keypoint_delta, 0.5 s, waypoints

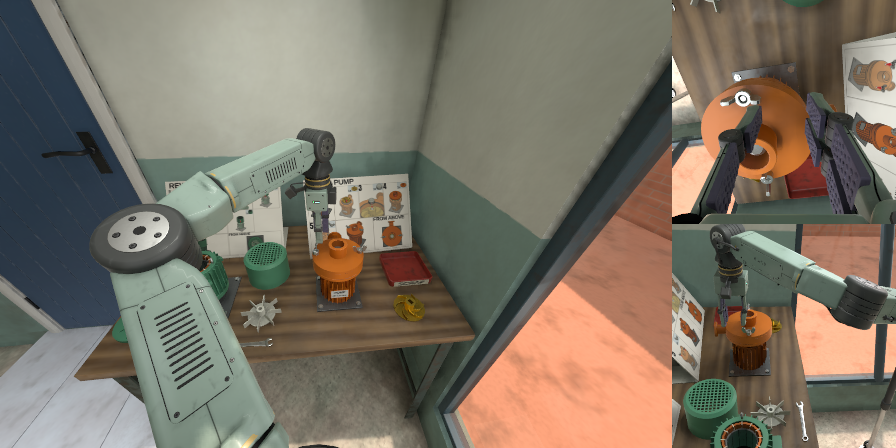R -46 382 527, 0 100 0, 6 0 100, 42. Base. Camera 600, 0 56 83, 100 0 0

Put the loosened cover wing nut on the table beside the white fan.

R489492458488499511512499489 B500500500
